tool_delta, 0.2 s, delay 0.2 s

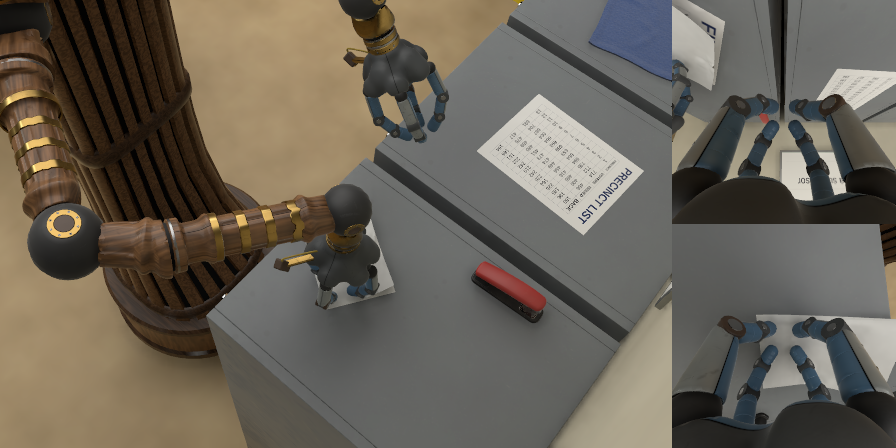R 54 1344 581, 0 100 -1, 46 0 89, 37, tips 0 -29 179, 28 2 179, -1 27 179, -27 0 179. L 198 1192 833, 43 83 -36, 1 39 92, 28, tips 0 24 179, 24 0 179, 0 -24 179, -24 0 179. Camera 1362, 3 89 46, 100 -4 0

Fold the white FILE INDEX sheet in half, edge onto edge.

R504510505499500467500t500499501i500497500m501500500r500500500 L500500501t500500500i500500500m500500501r500500500
